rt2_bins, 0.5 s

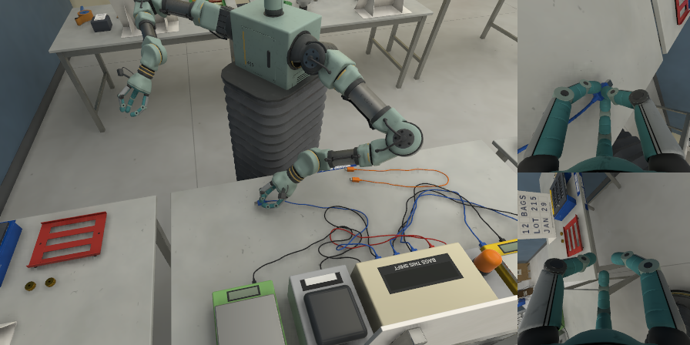R 502 -334 224, 74 0 -67, -67 0 -74, 27, tips 0 -21 146, 19 11 147, -18 11 147. L 370 260 43, 58 -41 -71, 58 -41 71, 6, tips 0 4 143, 14 -5 145, -14 -5 146. Base. Camera 829 725 934, -46 -48 -75, -69 72 -4

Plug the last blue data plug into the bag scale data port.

0 128 128 128 128 128 128 207 128 128 128 128 128 128 128 128 128 127 129 135 128 128 128 255 128 128 128 126 126 127 130 127 128 128 128 128
